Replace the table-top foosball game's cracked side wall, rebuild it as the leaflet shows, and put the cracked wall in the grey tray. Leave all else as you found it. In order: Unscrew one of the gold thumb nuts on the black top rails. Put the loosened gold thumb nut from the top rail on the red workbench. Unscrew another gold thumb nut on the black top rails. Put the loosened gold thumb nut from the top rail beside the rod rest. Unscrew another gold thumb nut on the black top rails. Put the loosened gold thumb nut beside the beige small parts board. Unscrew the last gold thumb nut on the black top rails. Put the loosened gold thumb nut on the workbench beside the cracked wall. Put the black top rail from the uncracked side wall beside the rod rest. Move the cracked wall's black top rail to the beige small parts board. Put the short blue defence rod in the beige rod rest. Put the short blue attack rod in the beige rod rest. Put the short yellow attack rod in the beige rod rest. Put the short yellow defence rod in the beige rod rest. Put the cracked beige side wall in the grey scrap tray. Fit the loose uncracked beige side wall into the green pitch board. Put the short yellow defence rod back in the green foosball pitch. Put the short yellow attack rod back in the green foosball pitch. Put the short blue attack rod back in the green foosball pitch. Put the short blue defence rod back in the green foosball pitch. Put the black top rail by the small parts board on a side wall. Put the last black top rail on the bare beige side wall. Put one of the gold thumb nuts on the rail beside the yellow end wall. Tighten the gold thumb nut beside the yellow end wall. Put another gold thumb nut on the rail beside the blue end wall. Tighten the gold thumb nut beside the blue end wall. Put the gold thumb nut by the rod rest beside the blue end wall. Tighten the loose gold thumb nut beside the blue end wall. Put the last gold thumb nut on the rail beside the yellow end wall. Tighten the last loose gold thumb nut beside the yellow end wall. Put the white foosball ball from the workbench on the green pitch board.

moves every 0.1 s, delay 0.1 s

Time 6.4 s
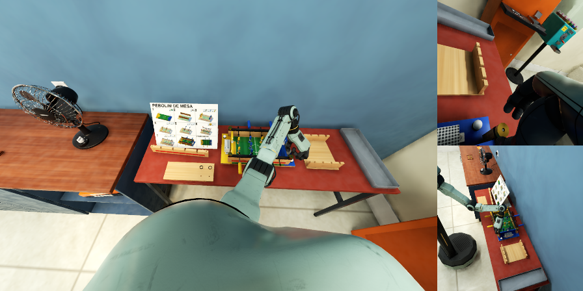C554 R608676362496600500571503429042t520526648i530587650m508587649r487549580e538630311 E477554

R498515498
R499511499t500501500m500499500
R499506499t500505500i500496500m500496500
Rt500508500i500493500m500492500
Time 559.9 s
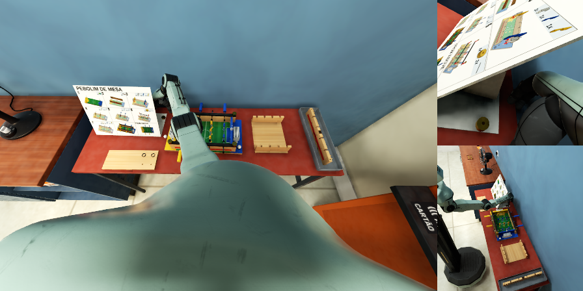C562 R409685417504600501411503546083t519506649i530608650m508610650r487548580e470616326 E510562

R496508493t500511500i500489500m500489500
R495507494t500510500i501489500m500489500
R496507493t500510500i501489500m500489500
R496507492i500495500m500490500
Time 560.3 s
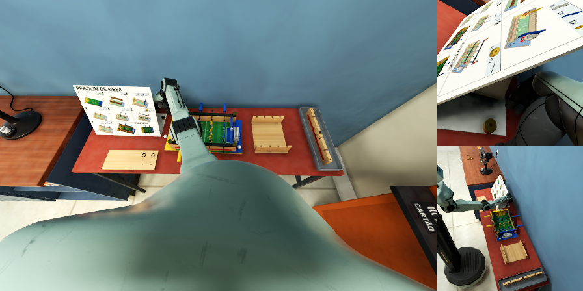C562 R407689414504600501411503546057t519519649i531594650m508596650r487548580e470620324 E510562

R496507493t500502500i500495500m500495500
Rt500502500m500496500
Ri500497500m500499500r500500499
R500500500t500499500i500499500
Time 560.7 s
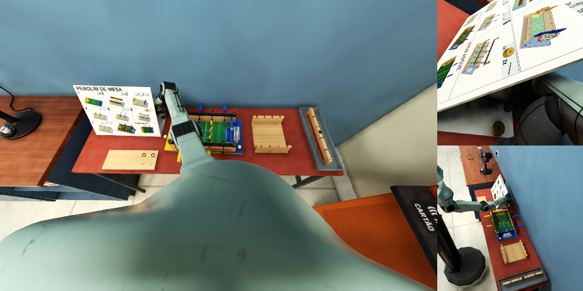C562 R406691412504600501411503546045t519524649i531588650m508588650r487548580e470622323 E510562

Rt500502500i500499500m500499500
R500501499t500501500i500501500
R499508498t500501500
R497514497r500500501
R498515498
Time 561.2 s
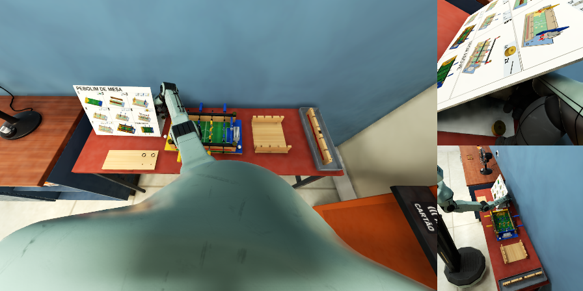C562 R405694411504600501411503546043t519525649i531588650m508587650r487548579e469621323 E510562

R500512499i500499500m500501500
R501507500
hold
hold
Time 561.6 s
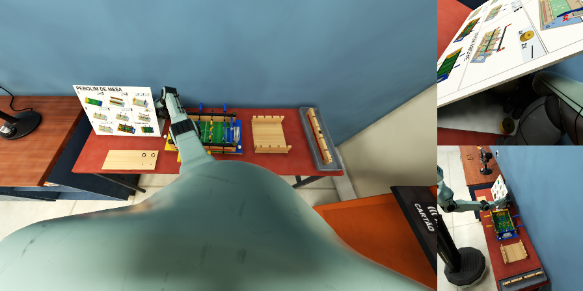C562 R405698411504600501411503546043t519525649i531587650m508588650r487548580e469620323 E510562

Rt500502500i500498500m500499500
Rt500505500i500495500m500495500
Rt500509500i500492500m500492500
Rt500511500i500490500m500490500
Rt500510500m500489500
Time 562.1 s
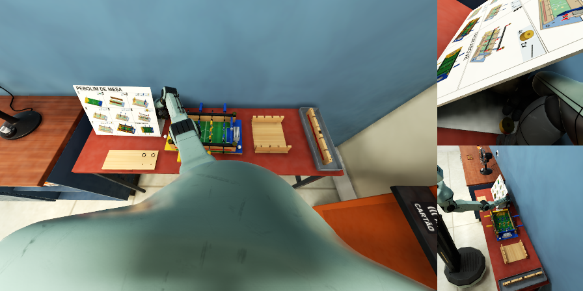C562 R405698411504600501411503546027t520533649i531579650m508580650r487548580e469620323 E510562

Rt500504500i500495500m500495500
Rt500499500i500499500m500496500
Rt500505498i499497499m500499499r500500499
Rt501511496i499495498m500497498r500500496
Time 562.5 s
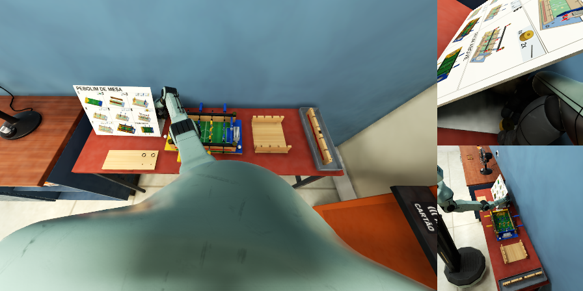C562 R405698411504600501411503546020t519536649i531575650m508575650r487548580e469620323 E510562

Rt501514496i499494498m500496498
Rt501512497r500500496
Ri499493498m500495498r500500497
Rr500500497
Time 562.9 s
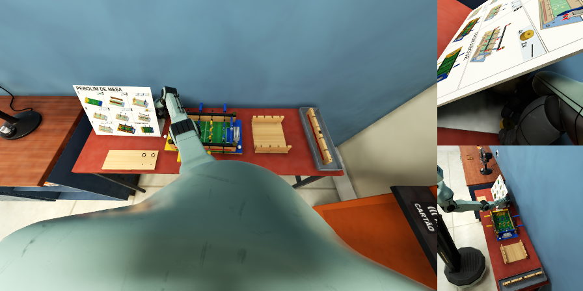C562 R405698411504600501411503546017t520539648i531575650m508575649r487548575e469620323 E510562

Rt501511497m500494498r500500497
Rt501512497r500501497
Rr500501497
Rr500501497
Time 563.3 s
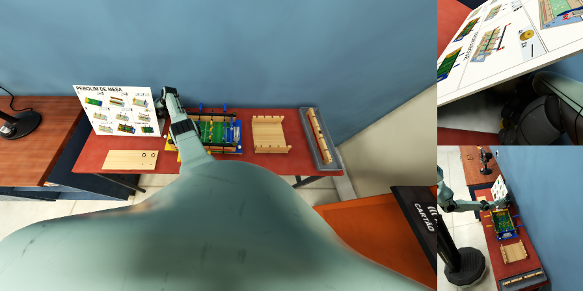C562 R405698411504600501411503546017t520539648i531575650m508575649r487549571e469620323 E510562

Ri499493498r500501497
hold
R500499501
R501493501r500502499
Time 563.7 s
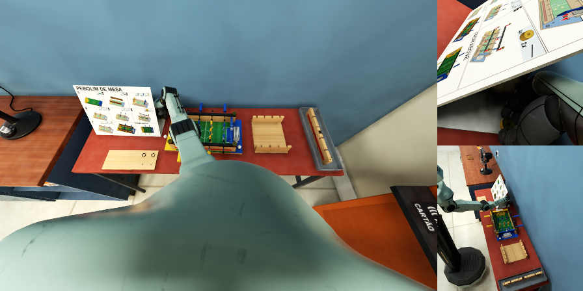C562 R405698411504600501411503546017t520539648i531575650m508575649r487550568e469620323 E510562

R502487501
R504485502
R504485503
R503491501500500500500
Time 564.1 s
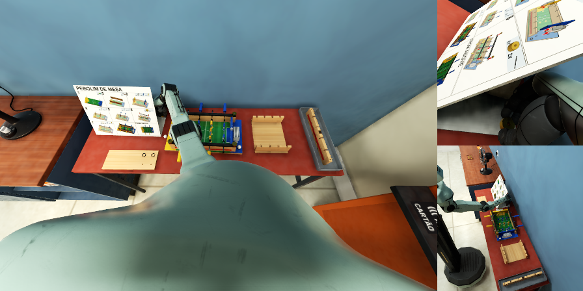C562 R406692412504600501412503546017t520539648i531575650m508575649r487552568e470622323 E510562

hold
hold
hold
R506491503500497500500
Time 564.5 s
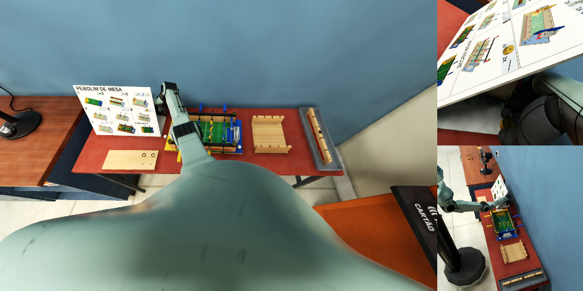C562 R407691412504600501412503546017t520539648i531575650m508575649r487552568e470622322 E510562

R512482505500493500500
R516477508500491500500
R519476508500490500500
R519474509500490500500
